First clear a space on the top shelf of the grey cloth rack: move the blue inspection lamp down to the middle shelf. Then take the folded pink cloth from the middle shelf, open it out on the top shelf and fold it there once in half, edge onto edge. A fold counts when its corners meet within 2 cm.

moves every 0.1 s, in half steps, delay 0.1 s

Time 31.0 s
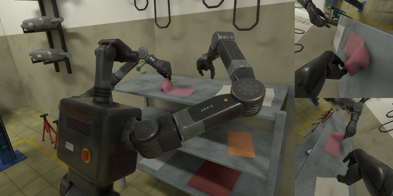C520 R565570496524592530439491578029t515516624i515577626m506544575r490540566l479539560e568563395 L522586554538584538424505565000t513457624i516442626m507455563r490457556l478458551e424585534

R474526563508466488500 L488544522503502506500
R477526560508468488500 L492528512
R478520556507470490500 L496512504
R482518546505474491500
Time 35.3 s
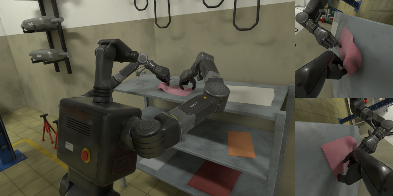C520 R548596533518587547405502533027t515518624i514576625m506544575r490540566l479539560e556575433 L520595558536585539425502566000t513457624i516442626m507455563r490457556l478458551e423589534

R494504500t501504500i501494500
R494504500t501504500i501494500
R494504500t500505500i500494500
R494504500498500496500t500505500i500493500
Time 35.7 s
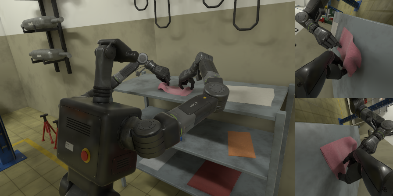C520 R547596533518586547405502533020t515523625i515571626m506544575r490540566l479539560e556575433 L520595558536585539425502566000t513457624i516442626m507455563r490457556l478458551e423589534

R494504500t501505500i501493500
R494504500t501505500i501492500
R496504499t500505500i501492500
R496506499t500505500i501492500
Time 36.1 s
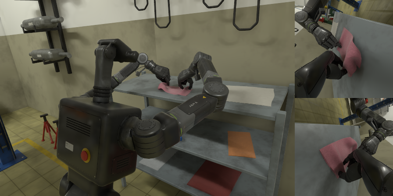C520 R546596534519586547405503532011t515528625i515565626m506544575r490540566l479539560e556575433 L520595558536585539424502566000t513457624i516442626m507455563r490457556l478458551e423589534

R496504499t500505500i501491499
R494504500t500506500i501490499
R494506500t500506500i501491499
R496506499t500507499i502491498
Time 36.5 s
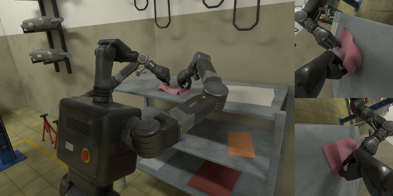C520 R545596534519586547405503532003t515533625i516558627m506544575r490540566l479539560e555575434 L520595558536585539425502566000t513457624i516442626m507455563r490457556l478458551e423589534

R496504499t500505499i501495499
R494504500t500509497i501491497m500500499r500500499l500500499
R494504500t500510497i501489497m500500497r500500497l500500497
R494506500i502490497
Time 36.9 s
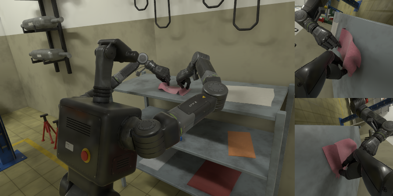C520 R544596534519586547405503533000t515534625i516555626m506544574r490540566l479539559e555575434 L520595558536585539425502566000t513457624i516442626m507455563r490457556l478458551e423589534

R494504500499500499500m500500497r500500497l500500497
Rm500500497r500500497
R496504499m500500497l500501498
Rm500500497r500501498
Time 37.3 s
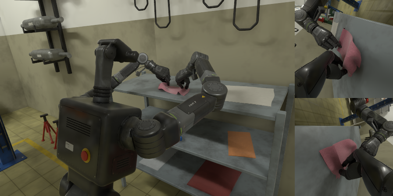C520 R543596535519586546406504533000t515534625i517554626m506544570r490540562l479539556e555575434 L520595558536585539425502566000t513457624i516442626m507455563r490457556l478458551e423589534

Rm500500497l500501499
Rl500501499
Rr499501499
hold
R499496499t501514496i502487495r500501499 L500490497t504481492i503520491
R500482497t502520493i503481492m500501499r500501499l500500499 L498474496i503520492
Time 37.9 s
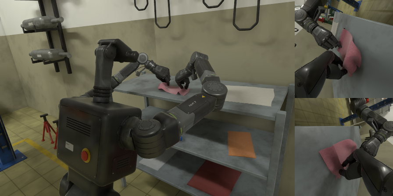C520 R543596535520586546406504533000t515534625i517554626m506544567r490541559l478541554e555575434 L520595558536585539424502566000t513457624i516442626m507455563r490457556l478458551e423589534

R496464493499504501500t502521493i504480492m500501498r500501498l500500498 L496458493499500501500t504482493i504519492
R490446488497510503500i503479492m500501497r500501498 L491446486496500504500
R487438482496514507500t502520493r500501498 L489440482493500507500t504483493
R485438481496514507500l500501499 L488440481493500507500i500519492
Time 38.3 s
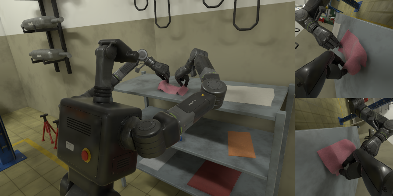C520 R542590534520587545406503535000t515535625i516553626m506545564r490542558l478541552e554571434 L519588558535586538424502565000t515456624i519442626m507455563r490457556l478458551e424584534

R487442482496514507500m500500499 L488442483495500509500
R488448483495514506500t502521492r500500499e491466495 L488448483495500509500
R490462488496512504500 L491460486495500506500
Li503518493
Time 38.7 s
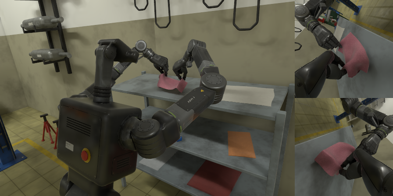C520 R539579531520590540410500544000t515535625i517552626m506545563r490543556l478542551e553565433 L516577554530589534424500566000t513457624i516442626m507455563r490457556l478458551e427576532

L498494496
hold
R500498497
hold
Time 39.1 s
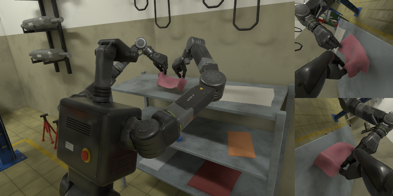C520 R539577530520590538412500547000t515535625i517552626m506545563r490543556l478542551e553563433 L516575554529590533424500566000t513457624i516442626m507455563r490457556l478458551e428574532

hold
R498496496
L498498496
hold
hold
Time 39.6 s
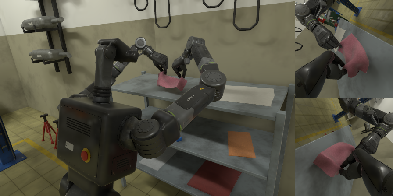C520 R539577530520590539412500547000t514535625i517552626m506545563r490543556l478542551e553563433 L516574553529590533424500565000t513457624i516442626m507455563r490457556l478458551e428574532

hold
hold
R500498497
hold
Lt504484494
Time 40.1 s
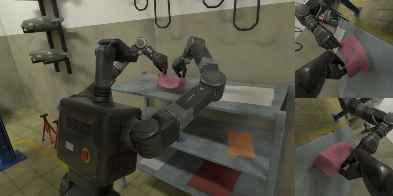C520 R539577530520590539412500547000t514535625i517552626m506545563r490543556l478542551e553563433 L516574553529590533424500565000t513457624i516442626m507455563r490457556l478458551e428574532

L494498500496500496500t503488496i502514495
L489496506491500489500t504491497i502511496
L485498510487500482500t503492498i501509497
L483500509485500481500t503494498i501508497
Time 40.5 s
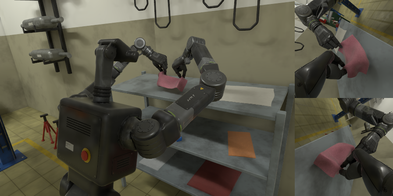C520 R539577530520590539412500547000t514535625i517552626m506545563r490543556l478542551e553563432 L515574554532590530424504565000t512457624i516442626m507455563r490457556l478458551e427575532

L483500509484500482500m500501501r499500501l501501501e475524509
L483498509485500484500t503495498i501507498m500501502r500500502
L488498508490500488500m500501503r500501502l501501502
Lt502496499i501507498r500501502
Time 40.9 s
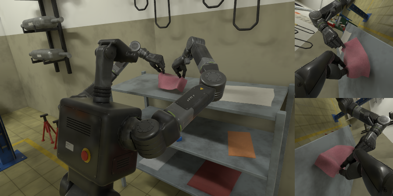C520 R539577530520590539412500547000t514535625i517552626m506545563r490543556l478542551e553563433 L513574556543588521426521564000t514457624i516441626m507456564r490458557l478459552e421581534

Lm500500502r500501502l500501502
Lm500500502
Lt501496499i501507498r500500501
Lr500500501
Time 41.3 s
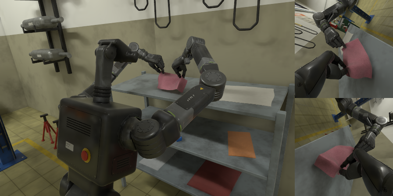C520 R539576530520590539412500547000t515535625i517552626m506545563r490543556l478542551e553563433 L512574556545587519427524564000t515457624i515440626m507456567r490459559l478460554e420582535

Lm500500501l501500501
Lr500500501
hold
hold
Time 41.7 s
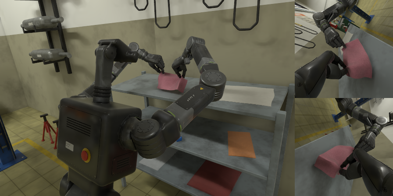C520 R539577530520590539412500547000t515535625i517552626m506545563r490543556l478542551e553563433 L512575556545587519427524564000t514457624i515440626m507456568r490459561l479460555e420582535

L497498500496500493500m500500501
L493498502490500488500
L489500506487500485500t501497499
L489498506487500485500
L489498506487500485500
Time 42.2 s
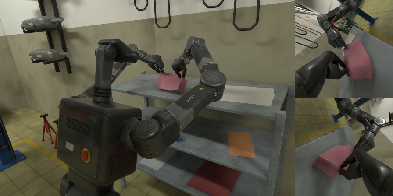C520 R539577530520590539412500547000t515535625i517553626m506545563r490543556l478542551e553563433 L511575557551585514429532562000t514457624i515440626m507456569r490459561l479460555e419585535

L490498505488500486500
L493498504493498490500
hold
hold
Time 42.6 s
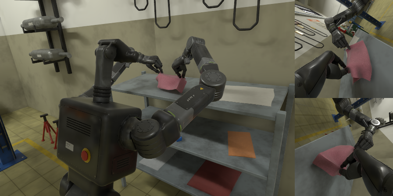C520 R539577530520590539412500547000t514535625i517553626m506545563r490543556l478542551e553563433 L510575558558581507432543559000t515457624i516441626m507456569r490459561l479460555e416590535

hold
hold
hold
hold
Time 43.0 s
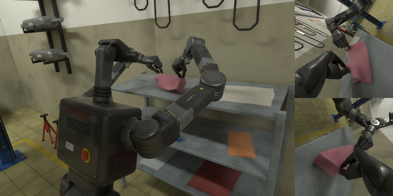C520 R539577530520590539412500547000t515535625i517553626m506545563r490543556l478542551e553563433 L510575558558581507432544559000t515457624i516441626m507456569r490459561l479460555e416590535

hold
L503496494507500507500
L505496491512500514500t501493498i502510497
L505494491510500512500t501488495i502515495m500500498r500500499l500500499
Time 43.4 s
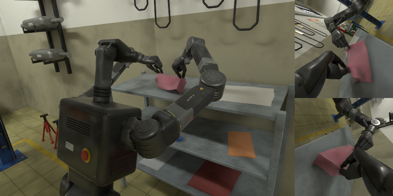C520 R539577530520590539412500547000t514535625i517553626m506545563r490543556l478542551e553563433 L510575558556582510431541560000t515457624i516441626m507456569r490459561l479460555e416589535

Lt501486494i503517494m500500497r500499497l500500498
hold
Lm500500497r500499497l500499498
Lt501486495m500500497l500499498
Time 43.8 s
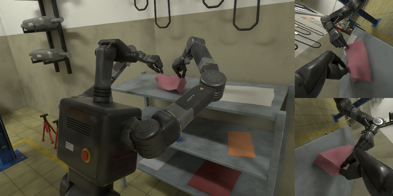C520 R539577530520590539412500547000t514536625i517553626m506545563r490543556l478542551e553563433 L511574557553584512429536561000t515457624i516442626m507456566r490458558l479460553e418587535

Lr499499498
Lm500499498l500499499
Rt502520493
R503498494503500506500t502516495i502484494
R508498491508500515500t501513496i501487495
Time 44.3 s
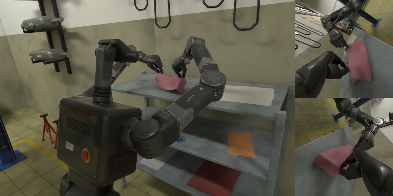C520 R539577530520590539412499547000t514535625i518552626m506545563r490543556l478542551e553563433 L511574557553584512429536561000t515456624i516442626m507455563r490457556l478458551e418587535

R514498488512500522500t501511497i500489496
R515498487514500524500t501510497i500490496
R512498487514500524500t502509498i502490497m500500501r500500501l501499501
R511498488512500525500t502508498i502490497m500499502r500499502
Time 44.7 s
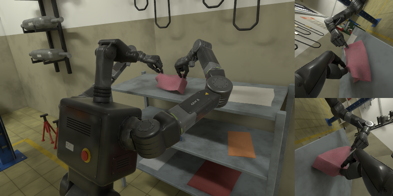C520 R540577529507589546413483546000t514536625i516555626m506545563r490543556l478542551e557568429 L511574557553584512429536561000t515456624i516441626m507455563r490457556l478458551e418587535

R510498490508500518500i502490497m500499503r500499502l501499502
Rt501507498r500499502
R501498496501500501500t501506498m500500502l500499502
Rt501506499i500495499m500500502r500500502
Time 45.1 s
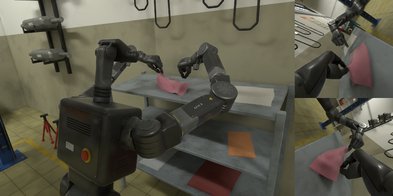C520 R542577528499587550415473545000t514538624i518549625m506544566r490542559l479541553e560573426 L511574557553584512429536561000t515456624i517442626m507455563r490457556l478458551e418587535

Rm500500502
Rr500500501l501500501
Ri500497499m500500501
R499498499
R497500500i501496499m500500501r500500501
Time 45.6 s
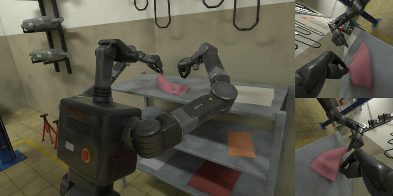C520 R542577528499586550415473545000t514540625i517551625m506544568r490542560l479540555e560574426 L511574557553584512429536561000t515456624i517442626m507455563r490457556l478458551e418587535

Rt501504499l500500501
hold
hold
R508492486499508507500t501503499i500497499 L501478493497492497500i502516494
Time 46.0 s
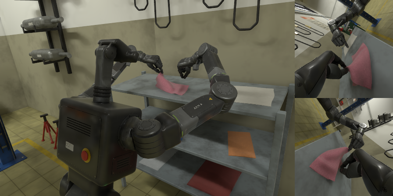C520 R541577528499587550415473545000t514540625i517551626m506544569r490542561l479540556e560574426 L511574557553584512429536561000t515456624i517442626m507455563r490457556l478458551e418587535

R516484474496516513500t501492500i499508501m500500502r500499501l500500501 L504454490496482496500t501488495i502515494
R527478462494524519500t500477501i498525502m500500504r500499503l500500502e521494460 L505432486493472493500i502515495
R530476456491526522500t500471500i498530501m500500505r500498503 L507422484490468493500i502514495
R532476456490530523500t500478499i499524498r500499503l500500502 L507420487490466493500t501489496
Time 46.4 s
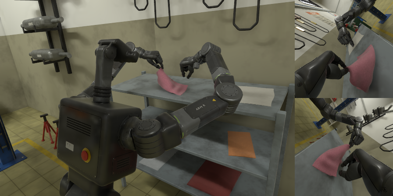C520 R545574523496588548424467556013t515525626i516564628m506544572r490541563l478540557e563574421 L512565556553583516423540549000t515456624i516442626m507455563r490457556l478458551e417584535

R531480461491530524500i500514497 L510422490491466492500
R530480468492530526500 L510428493494466492500e498458496
R529480472494528527500l500499501 L511432494494466492500
R526480475494528527500 L510432495494466492500
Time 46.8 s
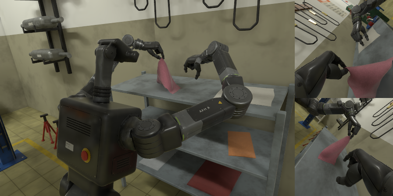C520 R551570516490589544444459572039t515510624i515584626m506544574r490540566l478540559e567573412 L514551555553582524416546528000t515457624i516442626m507455563r490457556l478458551e416577535

R525484476494528527500 L511436497496468493500
R525484479494528527500 L511440500496468493500
R523484484495526528500l501500500 L513444501496470493500
R522484485497526530500 L513446501496470493500
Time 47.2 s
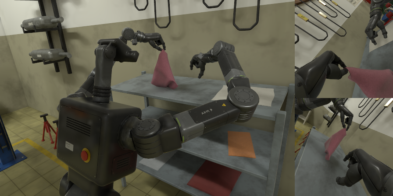C520 R556567512481588543467453582040t515509624i515584626m506544574r490540566l478539559e569573405 L516538555550580532414551506000t515457624i516442626m507455563r490457556l478458551e418568533

R522488488497526530500e506496473 L511448502497470494500
R521488489498528528500 L513448501498470493500
R519486491498528528500 L511450502498472493500
R518486492498526528500 L511450502498474493500
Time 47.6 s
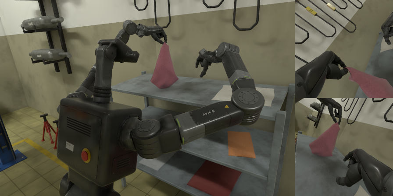C520 R560565510472584546493450587040t515509624i515584626m506544574r490540566l479539559e570572399 L519529556546579540417555488000t515457624i516442626m507455563r490457556l478458551e422560530

R518488492498526528500 L511452502497474494500
R518490492498526528500 L511454502498474496500e527454471
R515488492498524528500 L511454502498474496500
R512490492498522523500 L509458503500476494500
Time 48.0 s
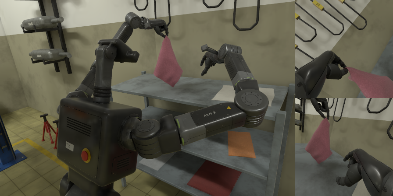C520 R564563508464578551518453586040t515509624i515584626m506544574r490540566l479539559e571572394 L522520557541579546422557472000t515457624i516442626m507455563r490457556l478458551e427552525

R511490494499518518500 L506468503498480496500
R508492497499514516500 L503474503498486496500
R506494497498510511500 L501480501498490496500
R501496499499506507500 L500488500
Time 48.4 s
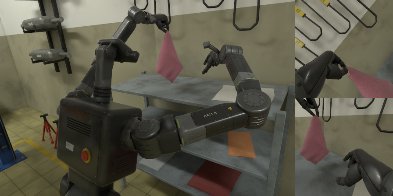C520 R566562508460574555534457583040t515509624i515584626m506544574r490540566l479539559e571571391 L523513558538578550428558462000t515457624i516442626m507455563r490457556l478458551e432545519

L497494500500496500500
hold
hold
hold
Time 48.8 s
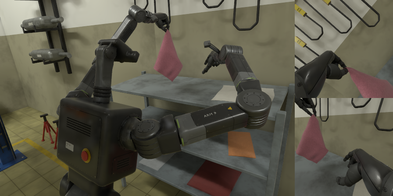C520 R567561507459573555537458583040t515509624i515584626m506544574r490540566l479539559e571571390 L524513558536578550429558460000t515457624i516442626m507455563r490457556l478458551e433544518

hold
hold
R494496500
L496498502
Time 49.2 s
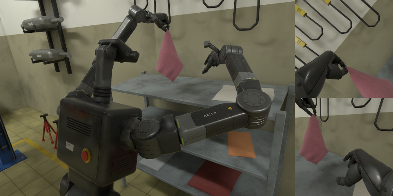C520 R567561507459573555537458583040t515509624i515584626m506544574r490540566l479539559e571571390 L524513558537578550429559460000t515457624i516442626m507455563r490457556l478458551e433544518

hold
hold
hold
hold
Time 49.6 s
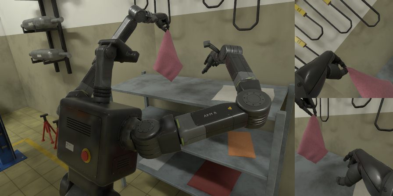C520 R566561508459573555537458583040t515509624i515584626m506544574r490540566l479539559e571571390 L524513558537578550429559460000t515457624i516442626m507455563r490457556l478458551e433544518

hold
L496498499
hold
hold
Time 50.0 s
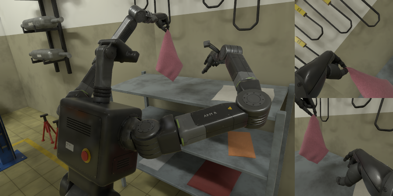C520 R566561508459573555537458583040t515509624i515584626m506544574r490540566l479539559e571571390 L524513558537578550429559460000t515457624i516442626m507455563r490457556l478458551e433544518

hold
hold
hold
hold
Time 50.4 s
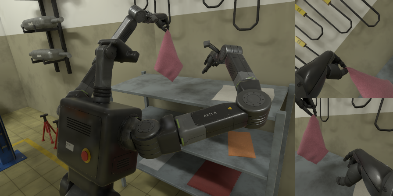C520 R566561508459573555537458583040t515509624i515584626m506544574r490540566l479539559e571571390 L523513558537578550429559460000t515457624i516442626m507455563r490457556l478458551e433544518

hold
hold
hold
hold
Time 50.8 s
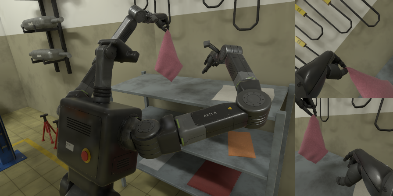C520 R566561508459573555537458583040t515509624i515584626m506544574r490540566l479539559e571571390 L523513558537578550429559460000t515457624i516442626m507455563r490457556l478458551e433544518

hold
hold
hold
hold
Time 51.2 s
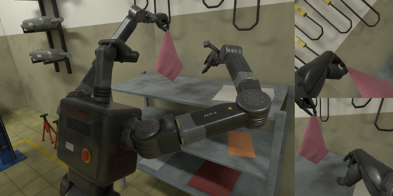C520 R566561508459573555537458583040t515509624i515584626m506544574r490540566l479539559e571571390 L523513558537578550429559460000t515457624i516442626m507455563r490457556l478458551e433544518

hold
hold
hold
hold
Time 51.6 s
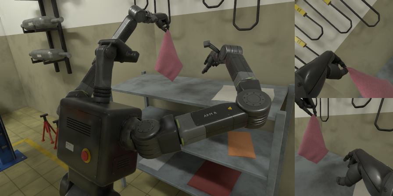C520 R566561508459573555537458583040t515509624i515584626m506544574r490540566l479539559e571571390 L523513558537578550429559460000t515457624i516442626m507455563r490457556l478458551e433544518

hold
hold
hold
hold
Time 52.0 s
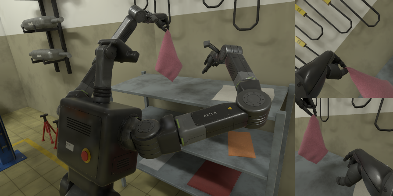C520 R566561508459573555537458583040t515509624i515584626m506544574r490540566l479539559e571571390 L523513558537578550429559460000t515457624i516442626m507455563r490457556l478458551e433544518

hold
hold
hold
hold
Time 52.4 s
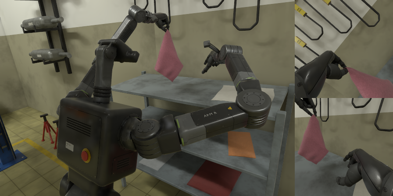C520 R566561508459573555537458583040t515509624i515584626m506544574r490540566l479539559e571571390 L523513558537578550429559460000t515457624i516442626m507455563r490457556l478458551e433544518

hold
hold
hold
hold
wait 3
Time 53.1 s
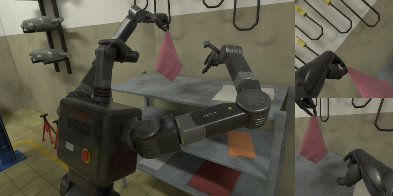C520 R566561508459573555537458583040t515509624i515584626m506544574r490540566l479539559e571571390 L523513558537578550429559460000t515457624i516442626m507455563r490457556l478458551e433544518

hold
hold
hold
hold
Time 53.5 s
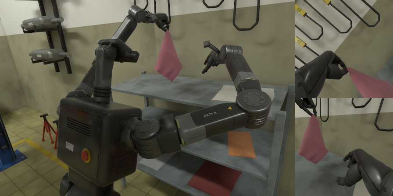C520 R566561508459573555537458583040t515509624i515584626m506544574r490540566l479539559e571571390 L523513558537578550429559460000t515457624i516442626m507455563r490457556l478458551e433544518

L496500493506508503500
L495500490513518504500
L492502488517526505500
L491504486519528506500
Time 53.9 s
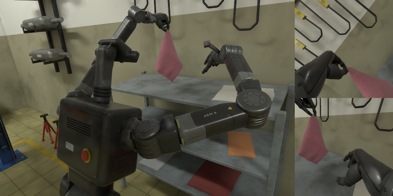C520 R567561508459573555537458583040t515509624i515584626m506544574r490540566l479539559e571571390 L524513557538577552426559467000t515457624i516442626m507455563r490457556l478458551e432545519

L494504483520530508500
L494504483520532508500
L494504483520534508500
L492502485521534506500
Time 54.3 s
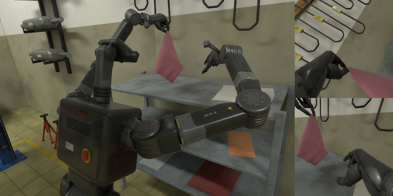C520 R566561508459573555537458583040t515509624i515584626m506544574r490540566l479539559e571571390 L523514554545572553419558490000t515457624i516442626m507455563r490457556l478458551e428549523

L492504485521532506500
L492504485520532505500
L495504485519532506500
L495502485519534506500
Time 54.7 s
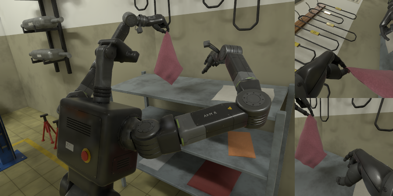C520 R566561508459573555537458583040t515509624i515584626m506544574r490540566l479539559e571571390 L522515551554566552418554518000t515457624i516442626m507455563r490457556l478458551e426553526

L495504485520534505500
L494504486520534505500
L492504488520532505500e504506501
L494502486519534504500e507502498
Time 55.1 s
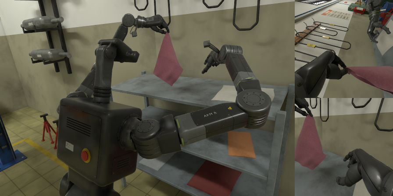C520 R566561508459573555537458583040t515509624i515584626m506544574r490540566l479539559e571571390 L522516549563561547423547543000t515457624i516442626m507455563r490457556l478458551e427556527

L494502486519534504500
L494504486519534504500
L495504487519534504500
L495504487519534504500
